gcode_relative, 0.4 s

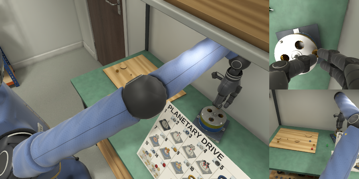R 932 -406 116, 0 0 -100, 99 14 0, 3, tips 0 -5 173, 15 16 176, -15 25 178. Base. Camera 293 -747 844, 34 62 -71, 87 -49 -2

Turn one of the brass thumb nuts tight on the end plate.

G91 G1 X-4.0 Y2.6 Z-0.1 A0.0 B0.0 C-40.3 S0.5
